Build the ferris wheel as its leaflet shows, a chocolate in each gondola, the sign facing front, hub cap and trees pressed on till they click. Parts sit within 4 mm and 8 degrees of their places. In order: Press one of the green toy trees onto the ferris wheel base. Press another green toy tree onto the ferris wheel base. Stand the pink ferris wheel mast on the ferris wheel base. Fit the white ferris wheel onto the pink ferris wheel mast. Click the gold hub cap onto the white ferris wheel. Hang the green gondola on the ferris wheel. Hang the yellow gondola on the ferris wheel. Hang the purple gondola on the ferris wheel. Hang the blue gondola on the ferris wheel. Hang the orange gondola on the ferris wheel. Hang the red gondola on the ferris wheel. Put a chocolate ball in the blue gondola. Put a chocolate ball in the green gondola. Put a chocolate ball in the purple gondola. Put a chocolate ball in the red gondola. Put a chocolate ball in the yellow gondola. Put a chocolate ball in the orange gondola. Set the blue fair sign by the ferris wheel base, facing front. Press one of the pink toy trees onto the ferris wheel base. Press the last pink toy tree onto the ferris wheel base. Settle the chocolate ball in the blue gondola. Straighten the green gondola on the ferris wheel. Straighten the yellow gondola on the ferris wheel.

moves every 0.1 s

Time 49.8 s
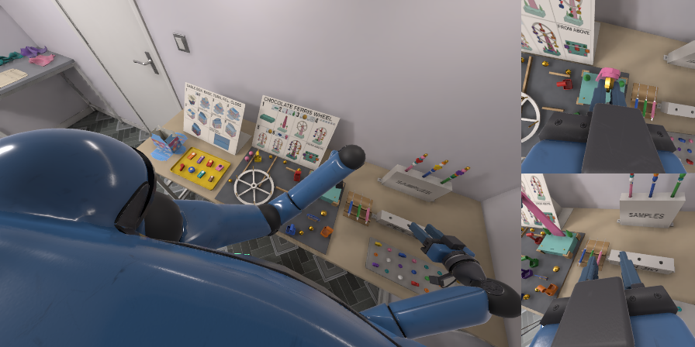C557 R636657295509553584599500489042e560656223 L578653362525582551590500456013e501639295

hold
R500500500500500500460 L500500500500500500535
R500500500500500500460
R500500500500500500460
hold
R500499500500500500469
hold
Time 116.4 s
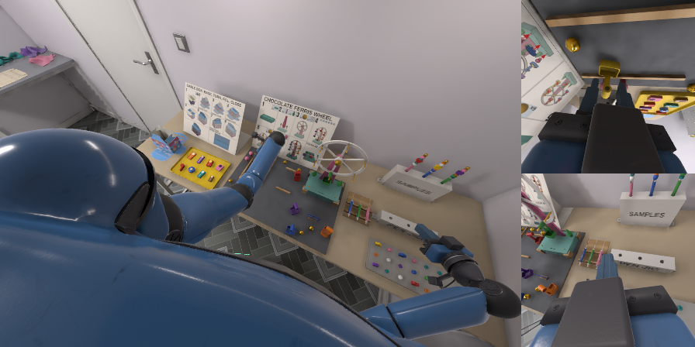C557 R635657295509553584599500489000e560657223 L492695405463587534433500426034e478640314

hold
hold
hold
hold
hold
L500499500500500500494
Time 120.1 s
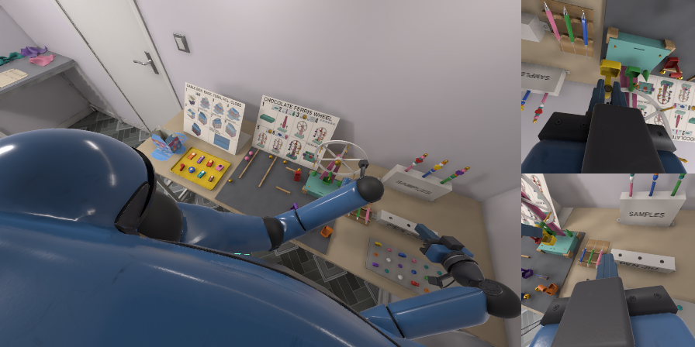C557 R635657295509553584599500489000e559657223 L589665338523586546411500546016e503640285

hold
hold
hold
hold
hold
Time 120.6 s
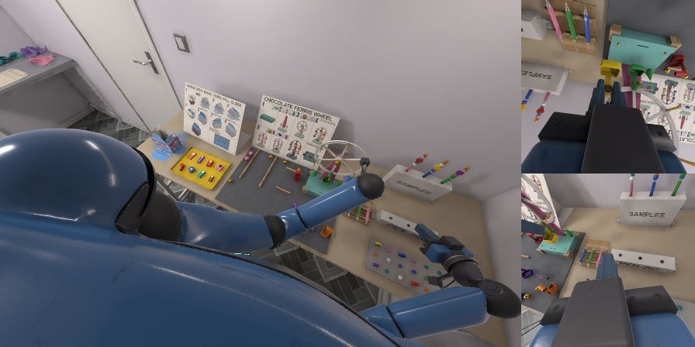C557 R635657295509553584599500489000e560656223 L590665338525586545411501547016e504640286

L501500500499500501500
L502501499497500502500
hold
hold
hold
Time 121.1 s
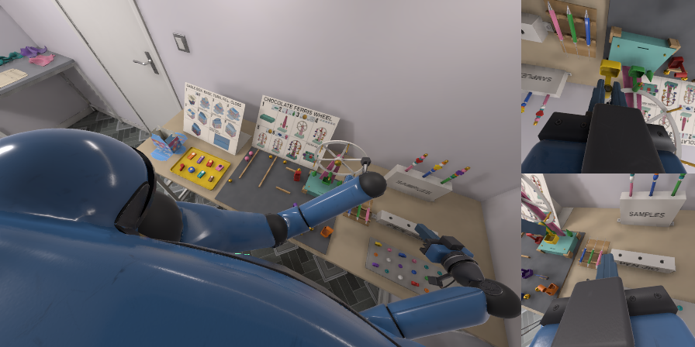C557 R635657295509553584599500489000e559656223 L590665338523587543411500546016e505638286

L501499502501499500500
L503499504502498500500
L504499507
L504500509
L502500507
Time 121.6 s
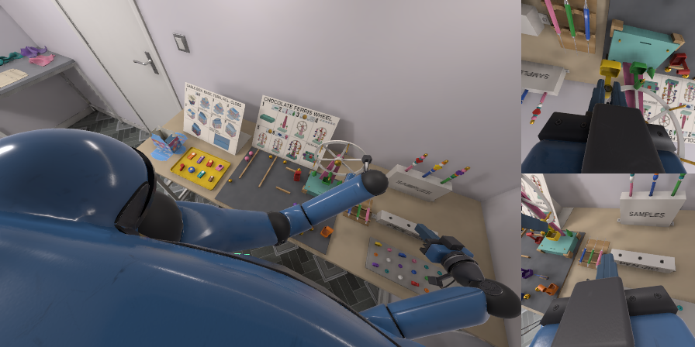C557 R635657295509553584599500489000e559657223 L592665341522587545411500545016e507637287

hold
L500499500
hold
hold
hold
L502501505501499499500
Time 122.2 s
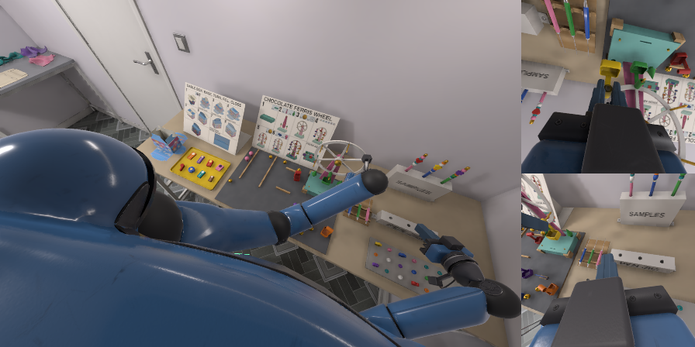C557 R635657295509553584599500489000e559657223 L592665342522587545411500545016e507637288

L503501510502499499500
L505500513
L507500514
L507500512
L505499510
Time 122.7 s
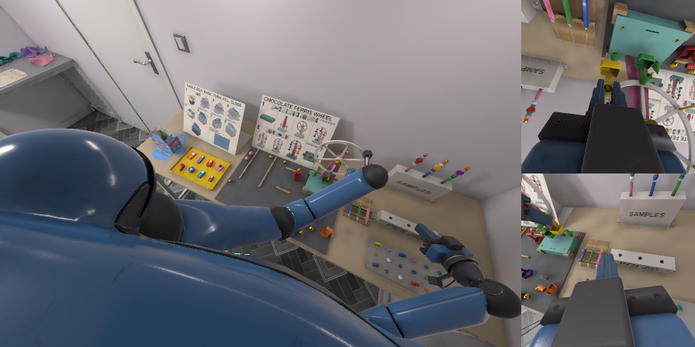C557 R635657295509553584599500489000e559657223 L595665348522586547410499544016e510633291

L503500506
hold
hold
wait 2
R500500500500500500534 L500500499500500500517
hold
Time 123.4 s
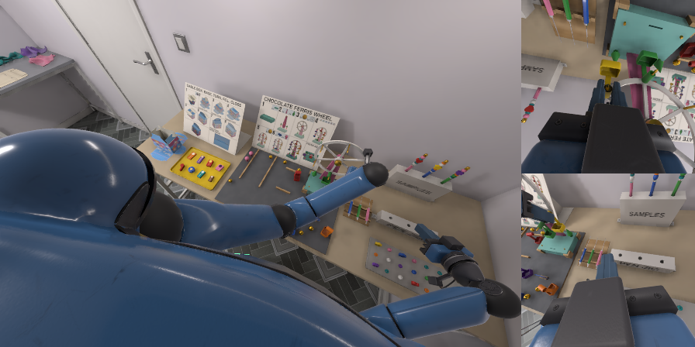C557 R635657295509553584599500489000e559657223 L596665350523586547410500544016e511632291

hold
hold
hold
hold
hold
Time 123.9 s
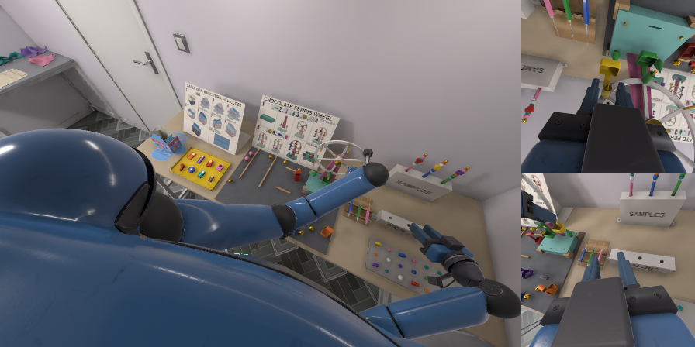C557 R635657295509553584599500489034e560657223 L596665350523586547410500544033e511632291

hold
R496500501 L499498499
R478504507499497500500 L495488494
R459508513497495500500 L488479489499498498500
R451509515496495499500 L475482494496494495500
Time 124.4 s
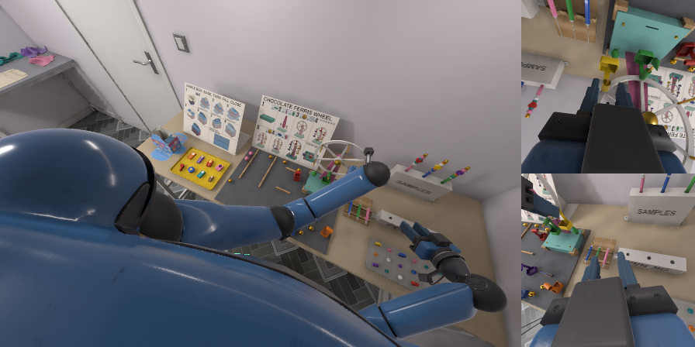C557 R625659298506555583600500493034e553657221 L593660347523585547410501543033e509634290

R450509516495495499500 L463490502493490492500
R451509518495494500500 L457494508492488491500
R453510518496494500500 L457497511492487491500
R453510515496494500500 L458498510491486490500
R453510513496494500500 L457498509491487490500
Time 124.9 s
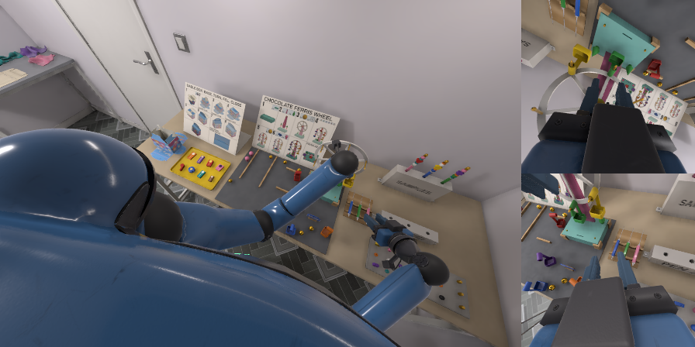C558 R599665307498562578600499503034e542656213 L571657350529587540405523520033e494644291

R453510514496494500500 L457497510492487491500
R452511517496494500500 L457496510492487491500
R452512517496494500500 L458496509492487490500
R451512516496494500500 L459496509492487490500
R451512515496495500500 L459497509491487491500
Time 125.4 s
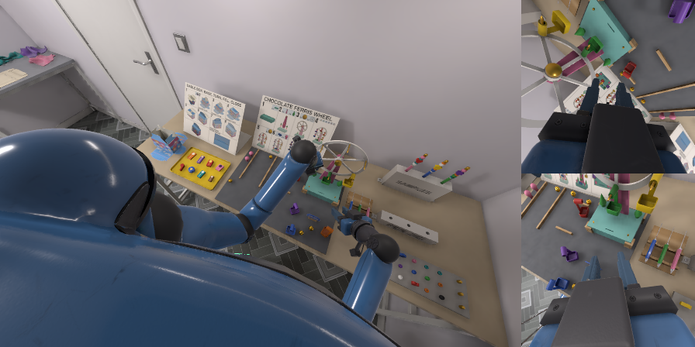C557 R572671316490569572599499514034e544655206 L548654355537586534410542492033e479650291

R452511515495495500500 L458498510492488491500
R452510516495494500500 L457498511492488490500
R452509518496494500500 L457498511492487490500
R454510518496494500500 L458499511492487491500
R458512517496495500500 L460500510492488491500
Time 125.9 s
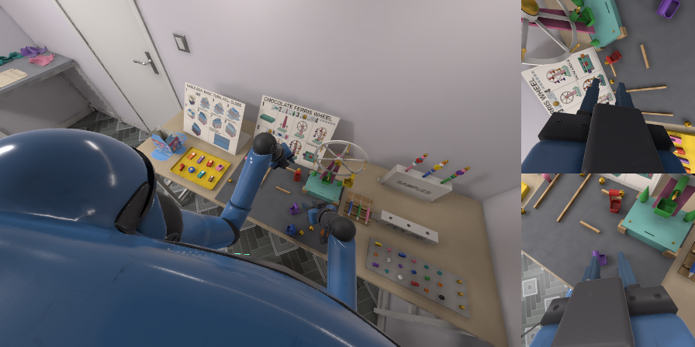C557 R545677325484575565597499525034e550656211 L524653361545584531425554463033e466654288

R473519511497497500500 L462499511492487491500
R488523504499498500500 L464498511492487491500
R497515501 L467498510492488490500
L470500509492487490500
L474501507492487491500
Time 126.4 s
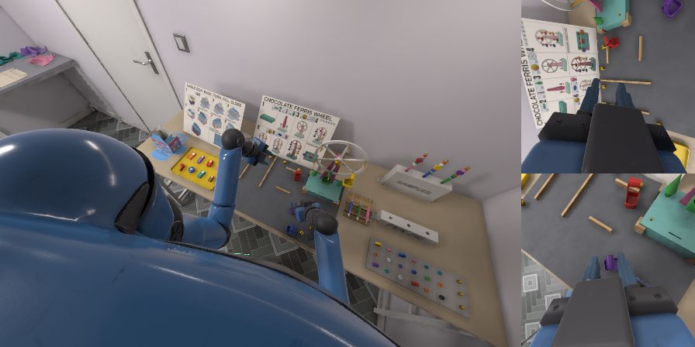C557 R537685328482576562596500528034e551657214 L504653367554579530448559438033e458655287

L476501506492488491500
R500500500 L477500506492488490500
L478500506492487490500
L479501504492487491500
L479501503492487491500
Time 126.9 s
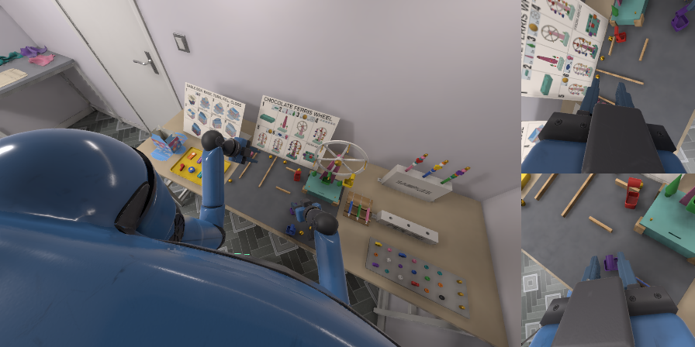C557 R537685328482576562596500528034e551657213 L491653370561573532477555420033e454655285

L480501505492487490500
L481502506492487490500
L482502506492488490500
L482502506492488490500
L483502505492487491500
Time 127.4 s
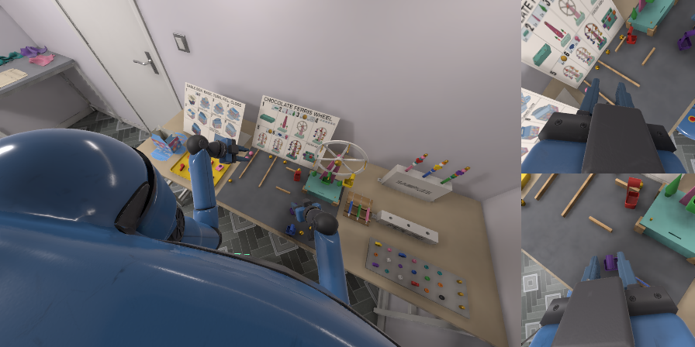C557 R537685328482576562596500528034e551657213 L480654373566565537507543410033e451656283

L483502504492487491500
L483501505492487490500
L482501506492487490500
L481501505492488490500
L480502505492488490500
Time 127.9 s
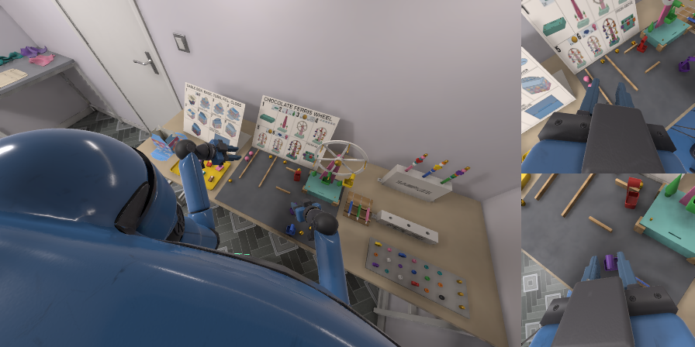C557 R537685328482576562596500528034e551657214 L470655376568559544537524410033e450656281

L481502505492487491500
L483503505492487491500
L483503505492488490500
L483502505492488491500
L490500503495493495500
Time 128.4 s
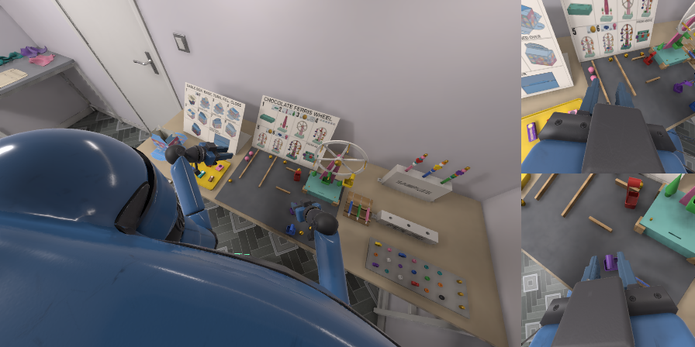C557 R537685328482576562596500528034e551657214 L460657379567554551560501420033e448656280

L497500501499498498500
hold
hold
R500507500500501500500
R500515501500502500500
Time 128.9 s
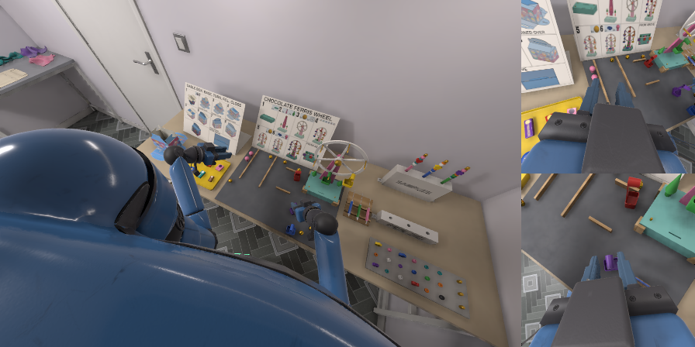C557 R537687328483576562596500527034e551657213 L459657379567553552561500421033e448656280

R500515501
R500512501
R500511500
R501510499
hold
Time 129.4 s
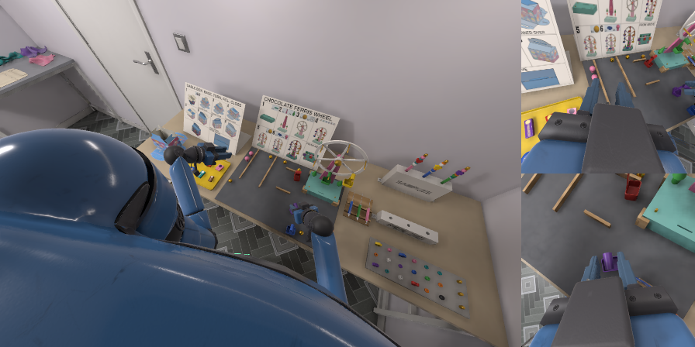C557 R537694328483576562597500526034e551657212 L459657379567553552561500421033e448656280

R500501500
hold
hold
R500500500500500500477
hold
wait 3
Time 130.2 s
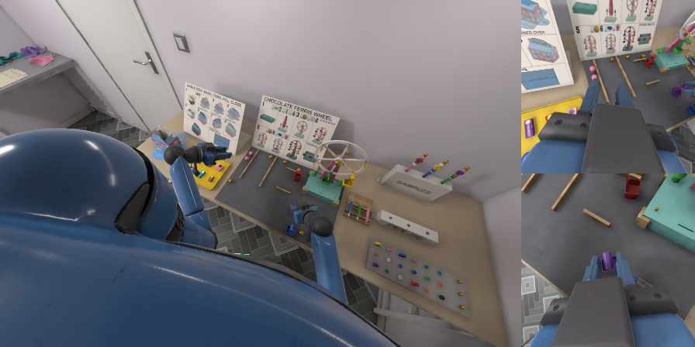C557 R537694329483576562597500526023e551657213 L459657379567553552561500421033e448656280

hold
hold
hold
R500499500500500500494
R500494500
R500489499
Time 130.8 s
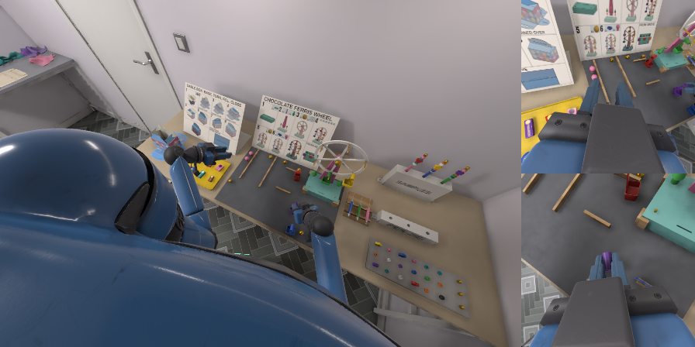C557 R537692328483576562597500526016e551657213 L459657379567553552561500421033e448656280

R500482499
R500478499
R500484500
hold
hold
hold
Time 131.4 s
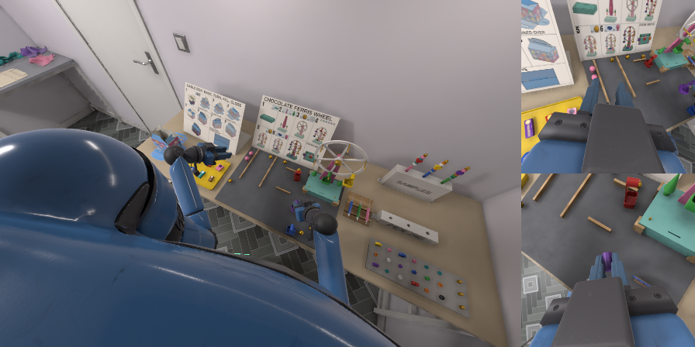C557 R537686328483576562597500526016e551657214 L459657379567553552561500421033e448656280

R505483509500508500500
R510466519500516500500
R512460522500518500500
R511460522500518500500
R511459521500518500500
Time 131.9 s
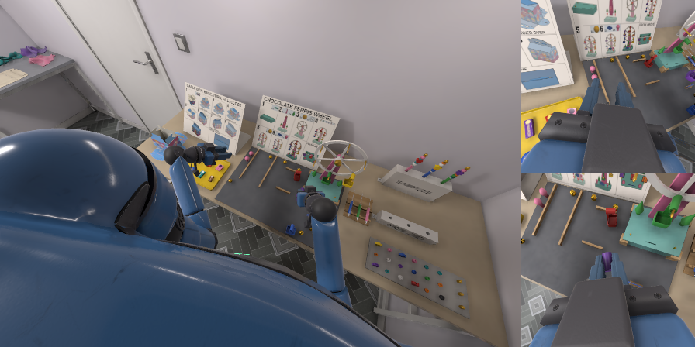C557 R542669337500576565600500500016e550657227 L459657379567553552561500421033e448656280

R512459520501518500500
R512460520501518500500
R512461520500518500500
R511462521500518500500
R511464523501517500500
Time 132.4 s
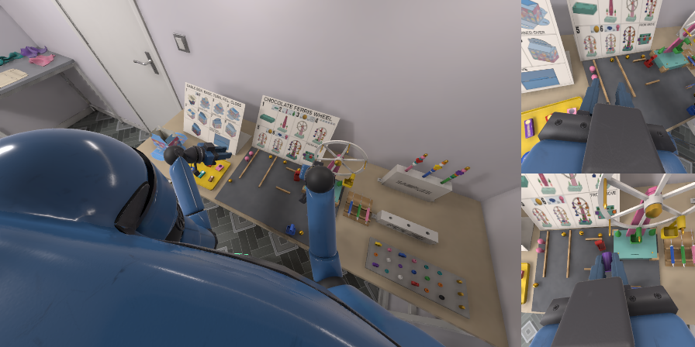C557 R548647349522576562594501466016e546652251 L459657379567553552561500421033e448656280

R512474524500511500500
R512485522500506500500
R508494513
R503498503
hold
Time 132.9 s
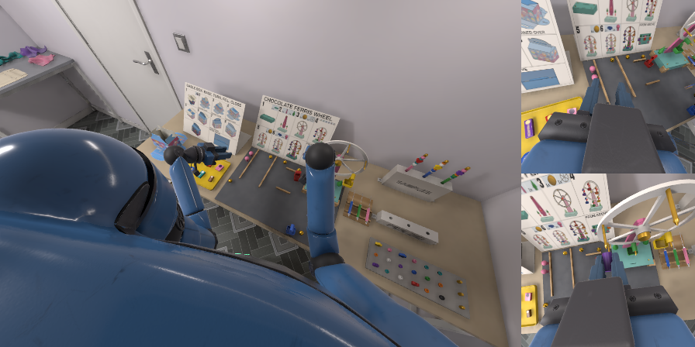C558 R553639357529576559589501455016e545646263 L459657379567553552561500421033e448656280

hold
hold
hold
R501500503
R503499506499501499500
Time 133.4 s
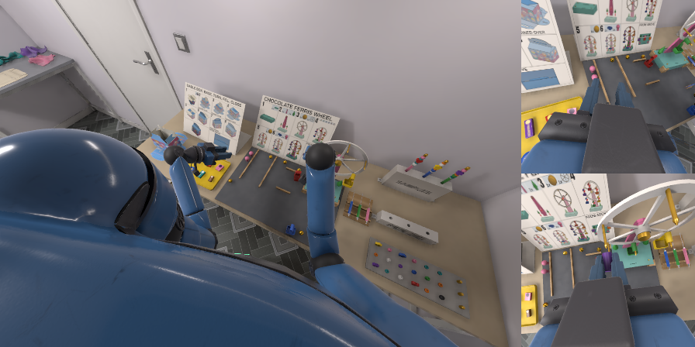C557 R553639358529575559589501455016e545646263 L459657379567553552561500421033e448656280

R504499508
R504499509500500500500
R503500506
hold
hold
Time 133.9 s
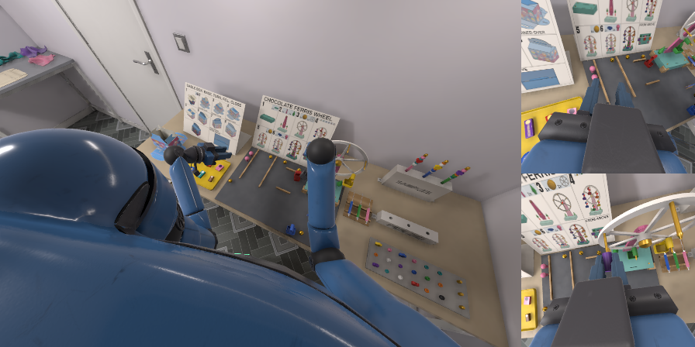C557 R555639361530576558589500455016e545645266 L459657379567553552561500421033e448656280

hold
hold
R503500506
R506500513
R507499514
R507499513
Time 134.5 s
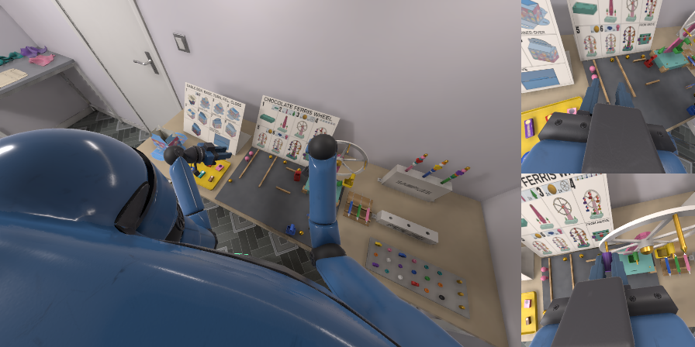C557 R557639366530576558589500455016e546643269 L459657379567553552561500421033e448656280

R506498511501500500500
R504499507
R502501504
hold
R500501500
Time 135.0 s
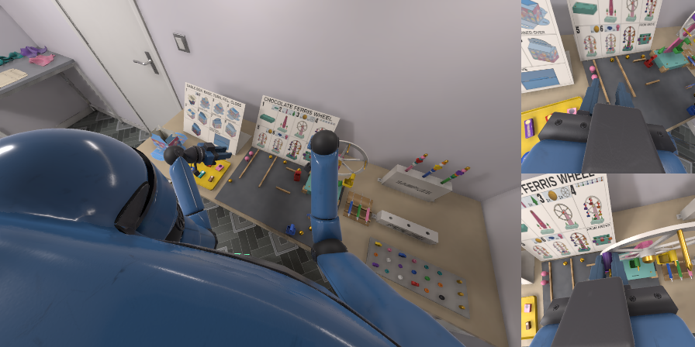C557 R559639370530575559589500455016e547642271 L459657379567553552561500421033e448656280

hold
hold
hold
R500499500500500500518
hold
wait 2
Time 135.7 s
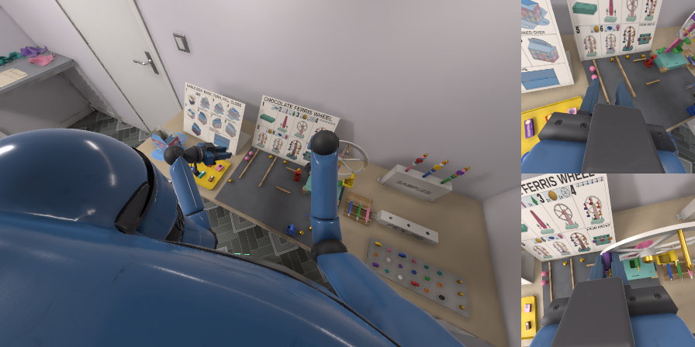C557 R559639370530575559589500455017e547642271 L459657379567553552561500421033e448656280

hold
hold
R498495495
R494486487
R489490477497499503500
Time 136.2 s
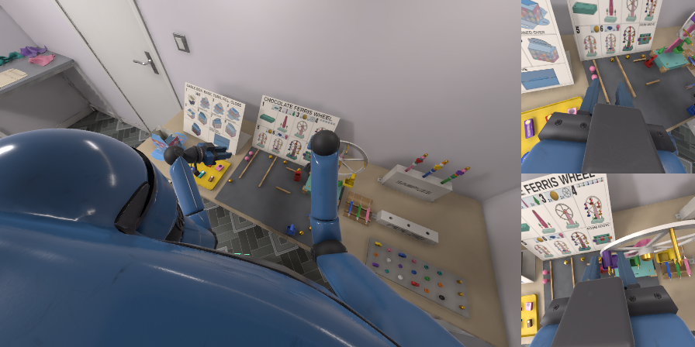C558 R558637367530575559589500455034e546642270 L459657379567553552561500421033e448656280

R486507467494497508500
R484521461492496511500
R484528459491496512500
R484530460491495512500
R483531460491495512500
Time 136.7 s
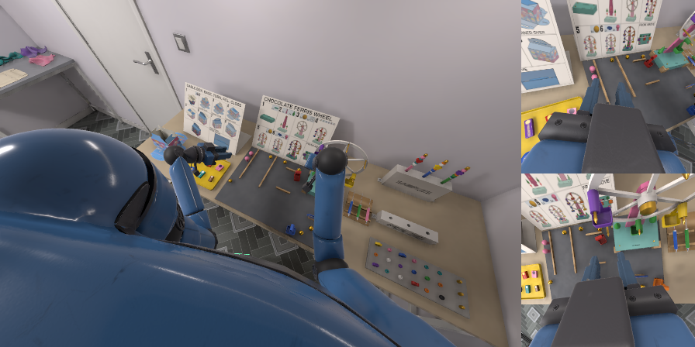C557 R549647347510587549591512461034e548649258 L459657379567553552561500421033e448656280

R482531460490495513500
R481531459490495513500
R482531459490496512500
R484530459490495512500
R483530459491495513500
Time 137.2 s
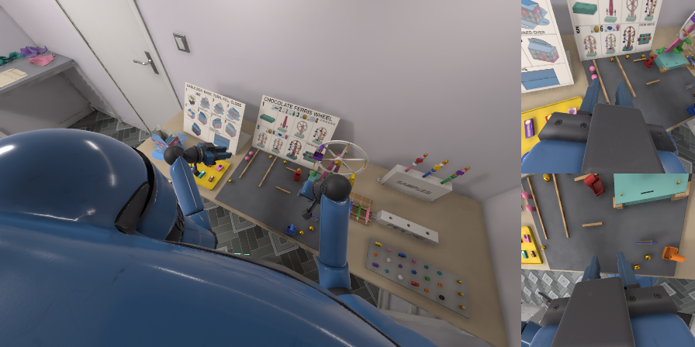C557 R539664324485593532590526466034e550655240 L459657379567553552561500421033e448656280

R481530459491495513500
R481530461491495512500
R484530464491496511500
R489530472493497509500
R495529485
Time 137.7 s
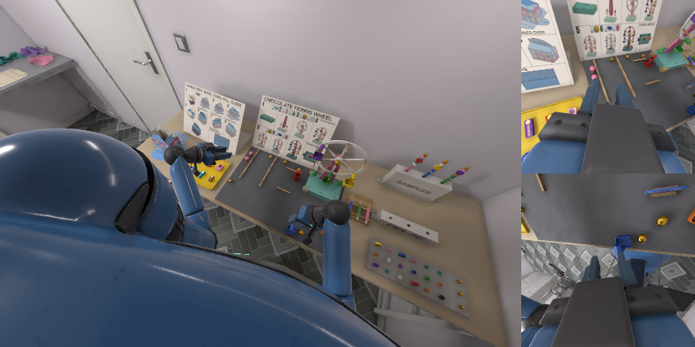C557 R530681304463592516586540467034e551657221 L459657379567553552561500421033e448656280

R499521494499499502500
R500509498
hold
R500500500
hold
